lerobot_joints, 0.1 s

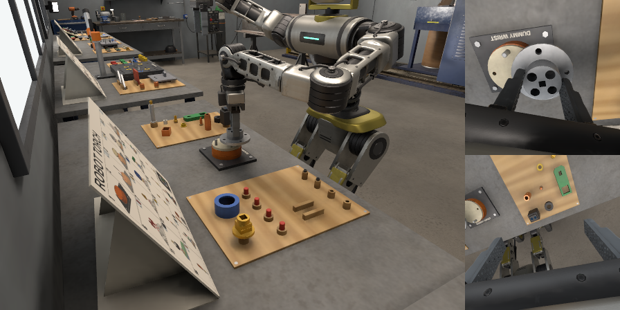R joints 135 60 -102 103 -62 112 -124, 368 -292 1141, 0 0 -100, -17 -99 0, 110. L joints 76 23 -76 100 79 -100 54, 416 52 893, -1 0 -100, 36 93 0, 49. Torso joints 368. Base. Camera 814 836 1236, -40 -81 -44, -89 45 -2
{"right_j1.pos": 134.8, "right_j2.pos": 59.8, "right_j3.pos": -101.7, "right_j4.pos": 102.7, "right_j5.pos": -61.6, "right_j6.pos": 111.5, "right_j7.pos": -124.3, "right_grip.pos": 100, "left_j1.pos": 75.6, "left_j2.pos": 23.1, "left_j3.pos": -76.3, "left_j4.pos": 100.5, "left_j5.pos": 78.6, "left_j6.pos": -100.0, "left_j7.pos": 53.9, "left_grip.pos": 45, "t1.pos": 367.6, "forward.pos": 0.0, "left.pos": 0.0, "turn_left.pos": 0.0}

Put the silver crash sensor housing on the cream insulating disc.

{"right_j1.pos": 134.8, "right_j2.pos": 59.8, "right_j3.pos": -101.6, "right_j4.pos": 102.7, "right_j5.pos": -61.6, "right_j6.pos": 111.5, "right_j7.pos": -124.2, "right_grip.pos": 100, "left_j1.pos": 77.4, "left_j2.pos": 14.6, "left_j3.pos": -76.4, "left_j4.pos": 94.0, "left_j5.pos": 78.7, "left_j6.pos": -100.9, "left_j7.pos": 55.5, "left_grip.pos": 36, "t1.pos": 367.6, "forward.pos": -0.1, "left.pos": 0.0, "turn_left.pos": 0.0}
